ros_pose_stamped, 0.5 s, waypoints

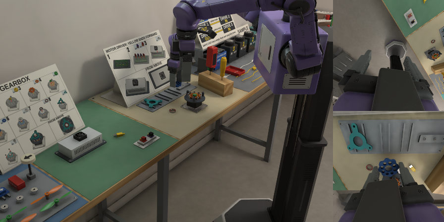R 470 -251 108, 1 0 -100, -52 -85 -1, 58. L 480 251 374, 0 0 -100, 0 -100 0, 94. Base. Camera 607 1484 895, -5 -88 -48, -100 4 2
right_pose: {position: {x: 0.4699, y: -0.2506, z: 0.1080}, orientation: {x: -0.963, y: 0.269, z: -0.005, w: 0.002}}
right_gripper: {position: 0.0577}
left_pose: {position: {x: 0.4801, y: 0.2508, z: 0.3736}, orientation: {x: 1.000, y: 0.000, z: 0.000, w: 0.000}}
left_gripper: {position: 0.0940}
base: {forward: 0.0000, left: 0.0000, turn_left: 0.000}

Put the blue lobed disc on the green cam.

right_pose: {position: {x: 0.3845, y: -0.1977, z: 0.0976}, orientation: {x: -0.937, y: 0.348, z: 0.000, w: -0.001}}
right_gripper: {position: 0.0477}
left_pose: {position: {x: 0.4804, y: 0.2508, z: 0.3736}, orientation: {x: 1.000, y: 0.000, z: 0.000, w: 0.000}}
